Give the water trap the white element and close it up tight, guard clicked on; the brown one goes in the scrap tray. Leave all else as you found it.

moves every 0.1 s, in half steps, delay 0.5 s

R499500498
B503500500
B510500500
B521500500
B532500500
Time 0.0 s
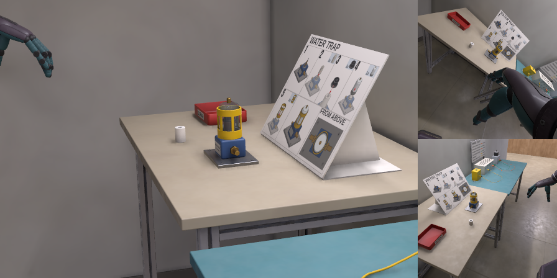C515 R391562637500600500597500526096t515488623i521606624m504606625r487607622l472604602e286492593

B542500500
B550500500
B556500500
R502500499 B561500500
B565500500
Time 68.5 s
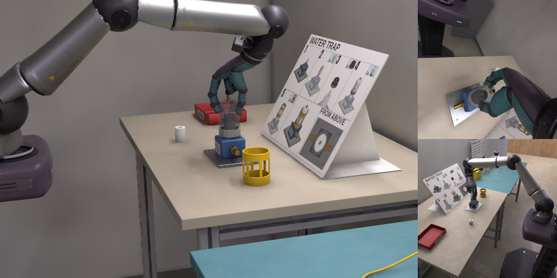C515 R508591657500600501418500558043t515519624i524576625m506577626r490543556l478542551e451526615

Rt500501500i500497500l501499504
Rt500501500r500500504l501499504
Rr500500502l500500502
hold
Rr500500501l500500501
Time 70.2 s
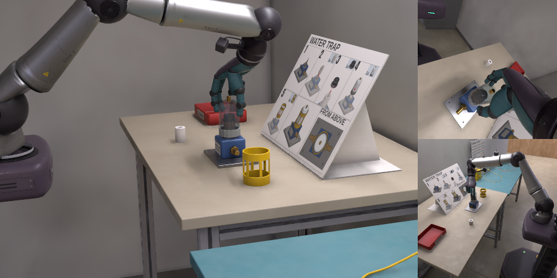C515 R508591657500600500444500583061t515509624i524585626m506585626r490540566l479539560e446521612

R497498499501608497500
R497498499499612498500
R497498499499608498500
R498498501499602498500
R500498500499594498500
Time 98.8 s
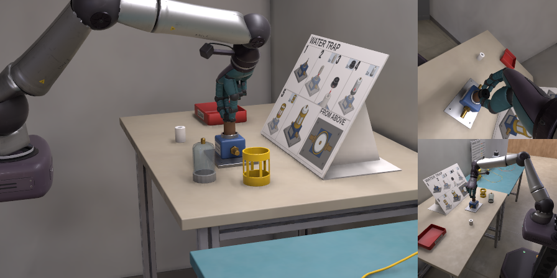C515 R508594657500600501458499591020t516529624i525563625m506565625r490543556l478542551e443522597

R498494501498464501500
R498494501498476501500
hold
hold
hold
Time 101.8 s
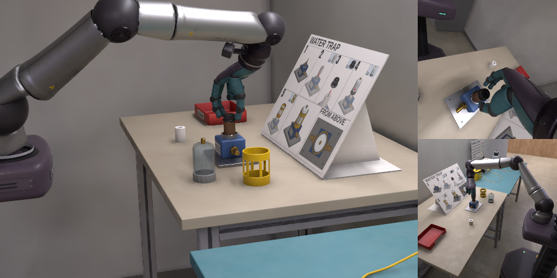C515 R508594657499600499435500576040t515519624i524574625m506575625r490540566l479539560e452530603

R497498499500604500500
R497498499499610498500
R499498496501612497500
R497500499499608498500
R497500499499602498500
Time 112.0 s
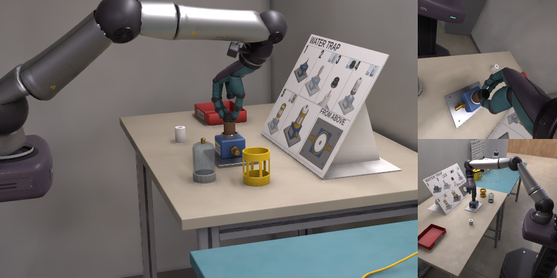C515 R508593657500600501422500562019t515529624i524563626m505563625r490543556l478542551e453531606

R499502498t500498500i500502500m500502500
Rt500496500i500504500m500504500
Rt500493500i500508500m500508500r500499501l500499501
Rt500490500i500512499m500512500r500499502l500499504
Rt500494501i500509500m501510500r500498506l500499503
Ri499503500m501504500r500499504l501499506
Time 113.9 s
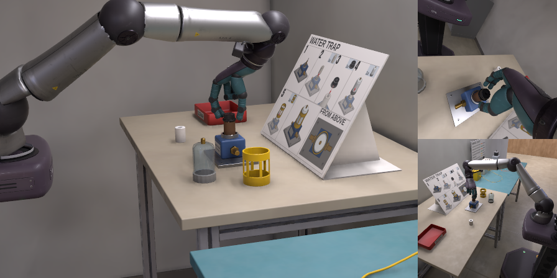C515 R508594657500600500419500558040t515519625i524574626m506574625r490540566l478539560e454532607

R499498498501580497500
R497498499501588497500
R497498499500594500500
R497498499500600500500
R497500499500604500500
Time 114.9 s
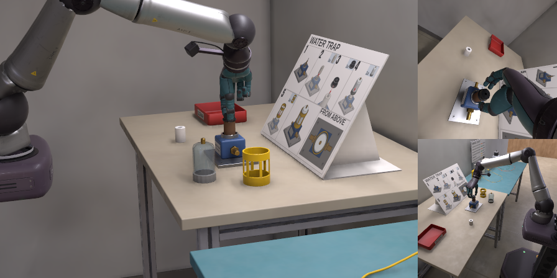C515 R508594657499600499503501600040t515519625i524574626m506574625r490540566l479539560e434513598

R498496501499582498500
R498496501499574498500
R500496500499572498500
R498496501497572499500
R500496500497574499500
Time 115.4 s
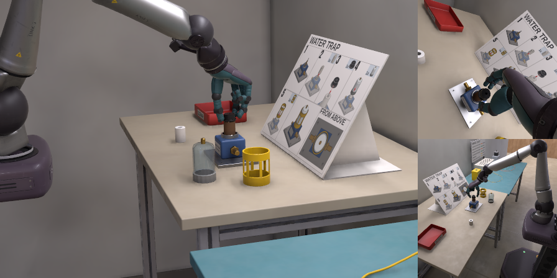C515 R508594657499600500577501564040t515519625i524574626m506574625r490540566l479539560e416499612

R500496500497578499500
R500496500497590499500
R499496498496602500500
R500496500496610500500e523536590
R499498498496610500500
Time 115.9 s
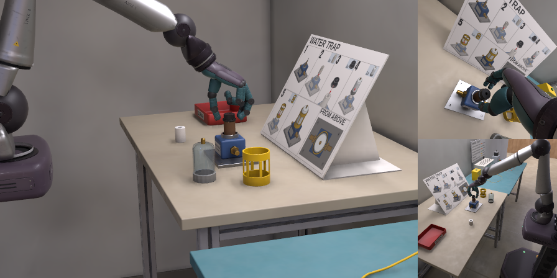C515 R508594657499600501600501509040t515519625i524574626m506574625r490540566l479539560e408496633

R499498498497606499500
R497498499498600501500
R498498501498594501500
R498498501499590503500
R498500501499582503500
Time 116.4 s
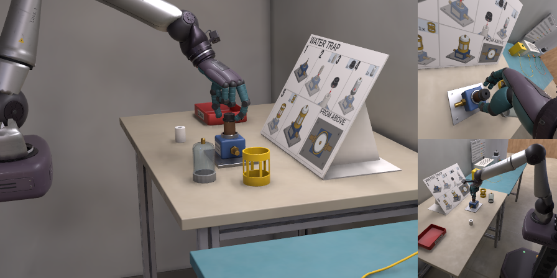C515 R508594657500600501581501441040t515519625i524574626m506574625r490540566l479539560e408500652

R497498499499574503500
R497498499499566503500
R497498499499558503500
R499500498501540502500
hold
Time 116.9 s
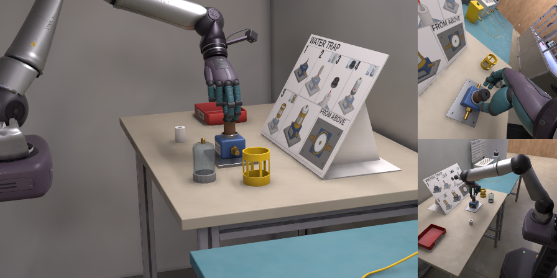C515 R508594657501600501517500401040t515519625i524574626m506574625r490540566l479539560e419511666

hold
R497498497500500500500
hold
Rt500506500i500494500m500495500
hold
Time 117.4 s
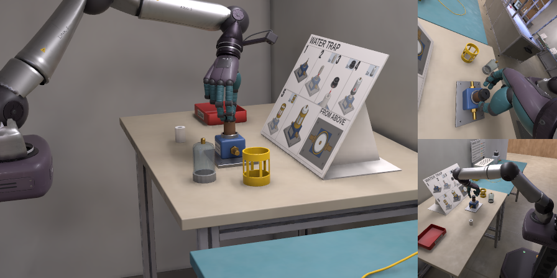C515 R508594657500600500468500405040t515519625i524574626m506574625r490540566l479539560e430521669

Rt500506500i500494500m500495500
Rt500506500i500494500m500495500
Rt500506500i500494500m500495500
Rt500506500i500494500m500495500
Rt500501500i500498500m500495500
Rt500507498i499496499m500497499
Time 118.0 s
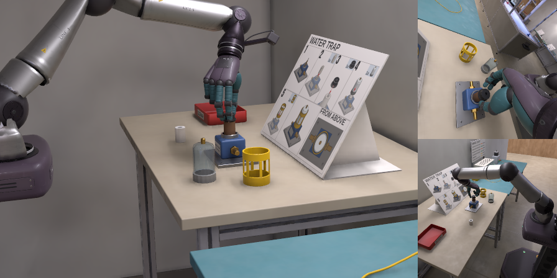C515 R508594657500600500465500406033t515523625i524570626m506571625r490540566l479539560e430522669

Rt502519494i498490497m500493497r500500498l500500498
Rt503531488i497485494m499488494r500500497l501500497
Rt503533487i497484494m499486493
Ri497483494m499484493r500500497l501501497
Ri498483494r500500497
Rl500500498
Rr500500497l500500498
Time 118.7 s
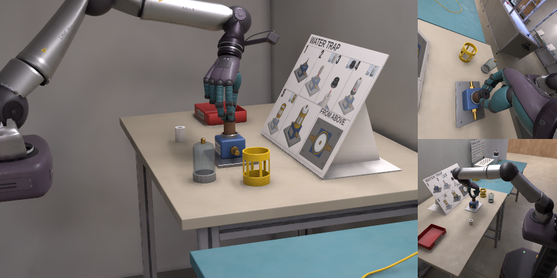C515 R508593657500600500465500406022t515528625i524564626m506565626r490540566l478539559e430522669

hold
R497498499500498500500r500501497l500501498
R497498499500488500500
R497498499500476500500
R497498499502464499500r499501498l500501498
R497498499502456499500
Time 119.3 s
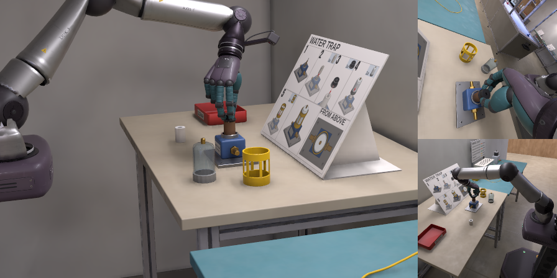C515 R508594657500600500465500406020t515529625i524563625m506565625r490540560l479540554e430522669

R497498499502450499500
R497498499500444500500r500502499
R497498499500440500500
R497498499500434500500
R497496497502430499500
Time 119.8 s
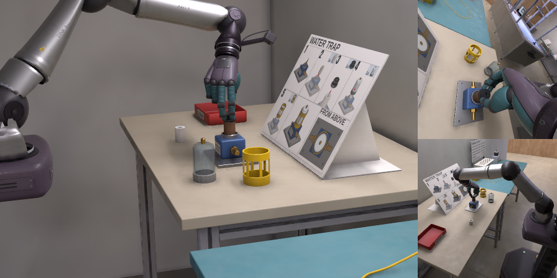C515 R508594657500600500480500402020t515529625i524563625m506565625r490541557l478541552e428520669

R497496497502428499500
R497496497502426499500
R499496496500426500500
R499496496500424500500
R499496496499426498500
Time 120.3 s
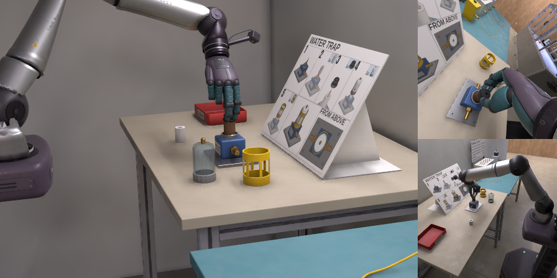C515 R508594657500600499525500403020t515530625i524563625m505565625r490543556l478542551e419511666

R499496496501428497500
R499494496502430499500
R500494496502434499500
R500494496502438499500
R499494496501442497500
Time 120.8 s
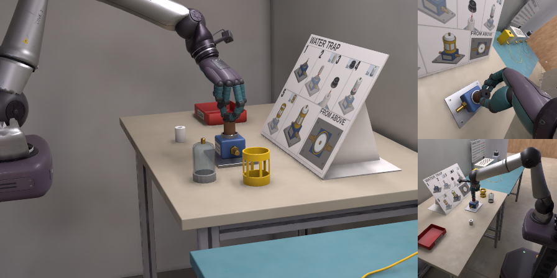C515 R508593657499600499574500432019t515529625i524563625m505565626r490543556l478542551e410502656

R500494496502448499500
R500494496500454500500
R500494496500460500500
R500494496502474499500
R500494496502486499500
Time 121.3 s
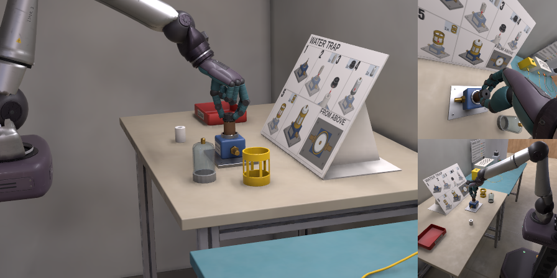C515 R508593657499600500597500477019t515529625i524562625m505565626r490543556l478542551e406497644

hold
hold
hold
R500494496500488500500
R500494496500476500500
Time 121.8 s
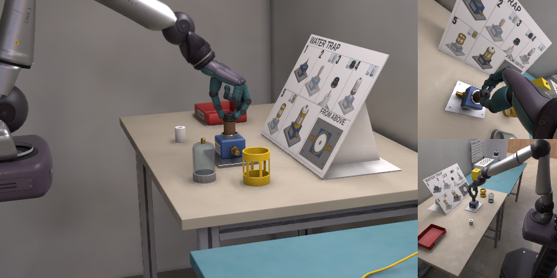C515 R508593657499600500600501507019t515529625i525562625m505565626r490543556l478542551e407496634

R500494496501464497500t502532487m500483492
R500494496501456497500
R500496496502450499500
R500496496500446500500
R501496497500440500500
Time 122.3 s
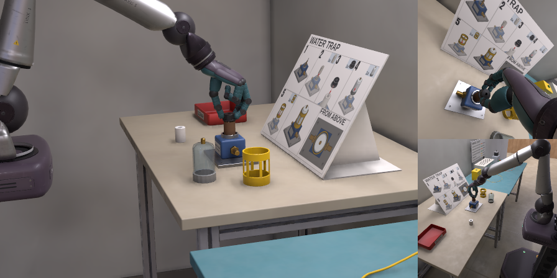C515 R508593657499600500599501512019t515529625i525562625m505565626r490543556l478542551e408496633

R501494497500436500500
R501494497502432499500
R501494497502430499500
R501494497502426499500
R501494497502424499500
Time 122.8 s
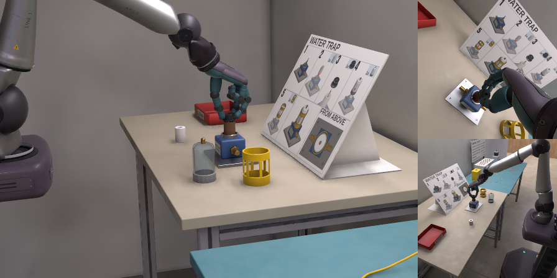C515 R508593657500600499588501547020t515529625i525562625m506565626r490543556l478542551e411496622

R501494497502424499500
R501494497500424500500
R501494497500424500500
R502494499500422500500
R502494499501424502500
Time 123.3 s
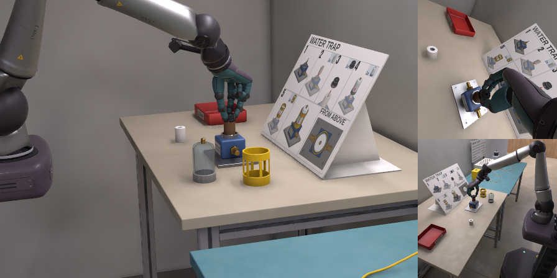C515 R508593657500600499552501585020t514529625i524562625m506565626r490543556l478542551e420502607

R502494499500426500500
R502494499500430500500
R500494500500432500500
R500494500500436500500
R500494500500440500500
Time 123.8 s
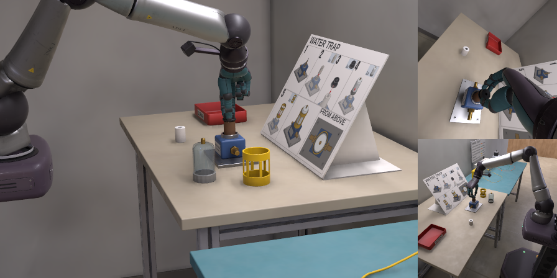C515 R508593657500600500495500600020t515529625i525562625m506565626r490543556l478542551e433512599

R501494502500446500500
R501494502500450500500
R501494502500456500500
R501494502500462500500
R501494502499476498500
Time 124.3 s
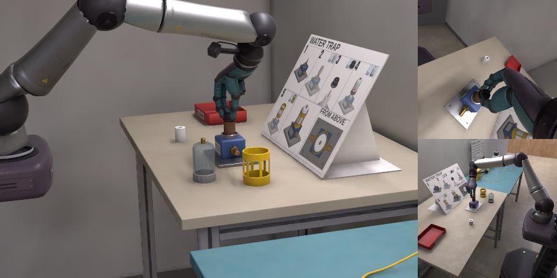C515 R508593657500600500446500584020t514529625i525562625m506565626r490543556l478542551e446523601

R499494503499488498500
hold
hold
R499496503t502524492i497488496m500486494
R499498503t501508498i499496499m500495498
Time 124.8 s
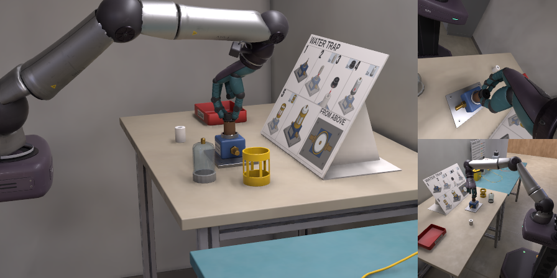C515 R508593657499600500420499560019t514530625i525563625m506565626r490543556l478542551e453530607

Rt500499500i500501500m500501500
R501500502t500497500i500503500m500504500
Rt500495500i500505500m500506500
R498500501t500489499i500511499m500511499r500498504l500498504
Rt500491499i499510499m500506499l500499503
Rt500495500i499506500m500503500r500498507l501498506
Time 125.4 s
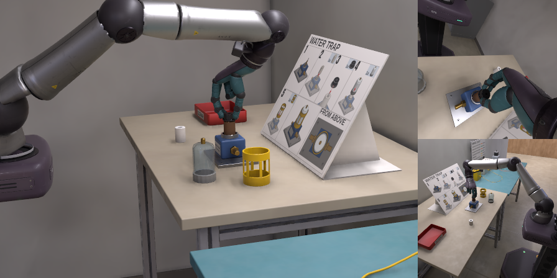C515 R508593657500600500419500558020t515529625i524563626m506565626r490543556l478542551e454531608

Ri499501500r500500504
Rt500501500r500500503l500500503
Rr500500502l500500502
Rr500500502l500500502
Rr500500502
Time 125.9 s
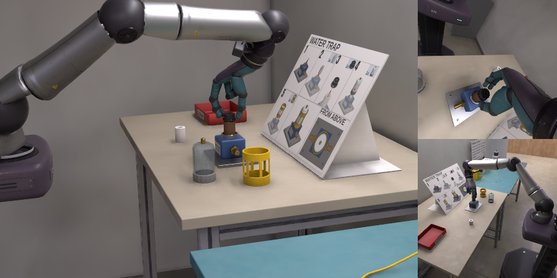C515 R508593657500600500418500558040t515519624i525574625m506575625r490541559l478540553e454531608

Rr500500502
hold
R497498499500502500500r500499501
R497498499500518500500
R497498499500538500500
R499498498500556500500
R499498496500566500500
R497498499502574499500
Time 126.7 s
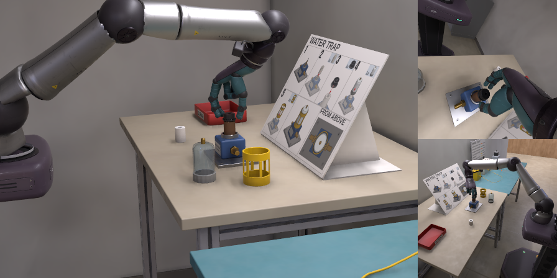C515 R508593657500600500418500558041t515519624i524575625m506575625r490541565l478539559e454531608

R497498499502580499500
R497498499502588499500
R497498499500594500500
R497498499499600498500
R497498499499604498500
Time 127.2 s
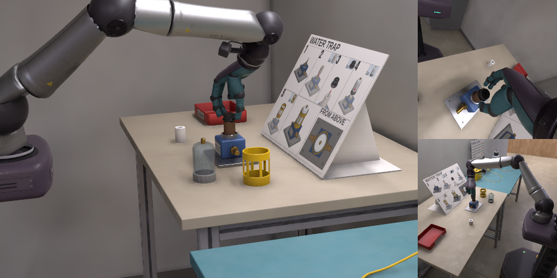C515 R508593657500600499439500579041t515519624i524575625m506575625r490540566l478539559e449526603

R497498499499610498500
R497498499501612497500
R498500501499608498500
R498500501499602498500
R498498501499592498500
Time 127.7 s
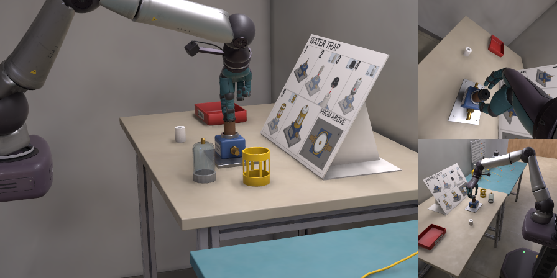C515 R508593657499600500503500600041t515519624i524575625m506575625r490540566l478539559e434512599

R498496501499584498500
R498496501499576498500
R500496500499572498500
R500496500499572498500
R500496500497574499500
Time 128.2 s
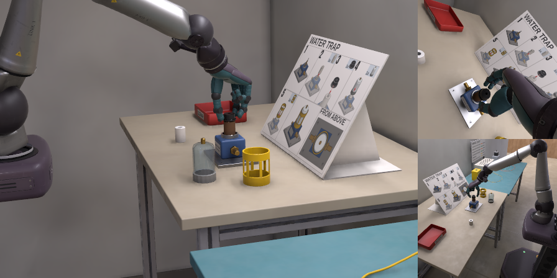C515 R508594657499600500577501564041t515519624i524575625m506575625r490540566l478539559e416499613

R500496500497576499500
R499496498497588499500
R499496498497602499500
R500496500496610500500
R500498500496610500500
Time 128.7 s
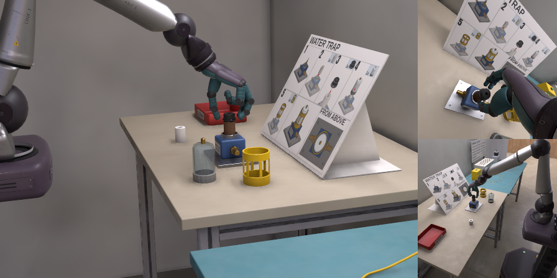C515 R508594657499600501600501508041t515519624i524575625m506575625r490540566l478539559e408496633

R497498499496606501500e544552577
R497498499498600501500
R497498499498594501500
R498500501498588501500
R498500501499582503500
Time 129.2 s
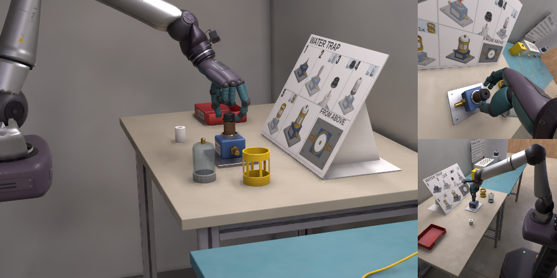C515 R508594657500600502581501441041t515519624i524575625m506575625r490540566l478539559e408500653

R500498500499576503500
R499498498499566503500
R499498498501558502500
R497498499501538502500
hold
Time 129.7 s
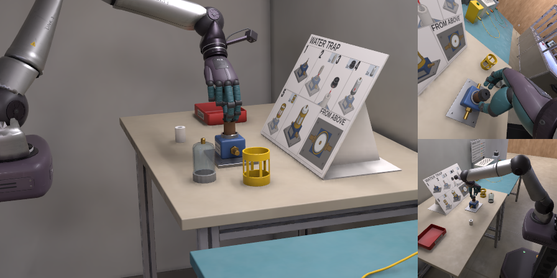C515 R508594657501600500517500401041t515519624i524575625m506575625r490540566l478539559e418512667

hold
hold
R499500496500500500500
Rt500504500i500496500m500495500
hold
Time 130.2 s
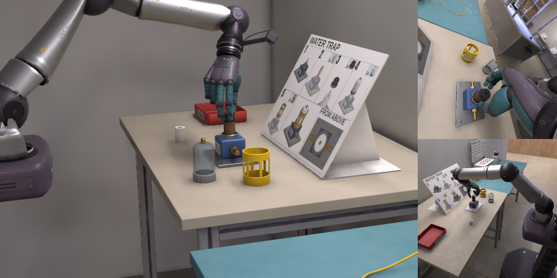C515 R508593657500600500467500405041t515519624i524575625m506575625r490540566l478539559e429522670

Rt500504500i500496500m500495500
Rt500504500i500496500m500495500
Ri500496500m500495500
Rt500504500i500496500m500494500
Rt500504500i500496500m500494500
Rt500504500i500496500m500499499
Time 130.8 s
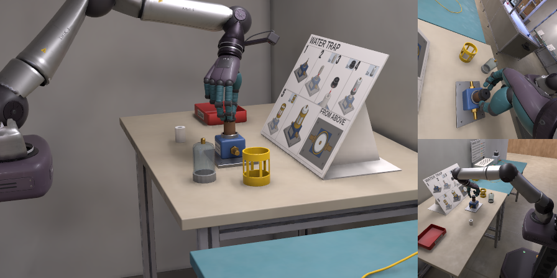C515 R508594657500600500466500406034t515522624i524571625m506570626r490540566l478539559e430522670

Rt500504500i500496500m500500499
Rt500499500i500495500
Rt501509498i499496499m500492498r500500499
Rt502519494i499491497m500487496r500500497l501500497
Rt502524492i498490496m499486495
